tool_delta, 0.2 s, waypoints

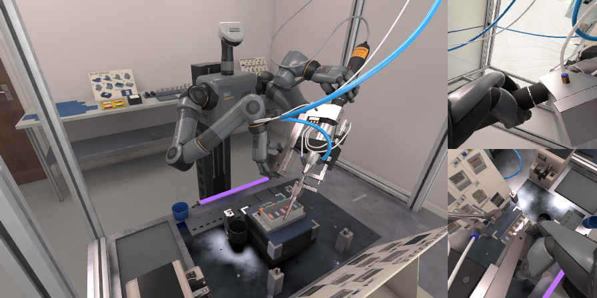R 181 417 670, 73 67 16, -51 68 -53, 61, tips 16 11 124, 27 88 125, 6 88 125, -14 43 57. L 393 206 716, 70 69 -17, -29 50 81, 7, tips 18 -27 122, 24 -54 125, 6 -48 121, -13 -48 120. Base. Camera 692, -1 47 88, 100 3 0

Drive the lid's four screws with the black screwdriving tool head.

R498497493499501499485t504530495i499484499m500482496r500500500 L497501490500501499493t502473492i498518492m500500499r500503499 B500500434
